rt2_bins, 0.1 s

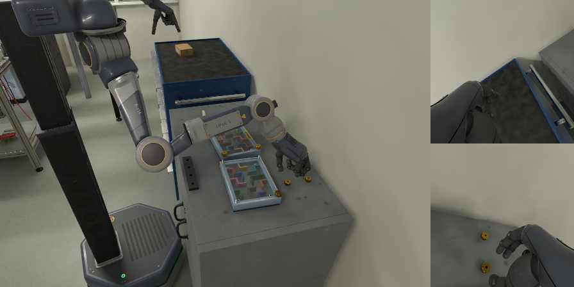R 506 -513 66, 0 0 -100, 72 -69 0, 34, tips 15 22 125, 24 71 125, 6 71 125, -10 40 66, -22 39 60. L 402 291 302, 0 0 -100, -99 12 0, 71, tips 15 12 123, 15 -104 124, 6 -44 74, -10 -41 66, -21 -39 60. Base. Camera 17 -979 643, 36 72 -60, 90 -44 0

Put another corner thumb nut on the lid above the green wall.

0 129 129 126 127 128 129 165 128 128 128 128 128 128 128 128 128 128 128 128 128 128 128 128 128 128 128 128 128 66 128 128 128 128 128 128 128 128 128 128 128 128 128 128 128 128 128 128
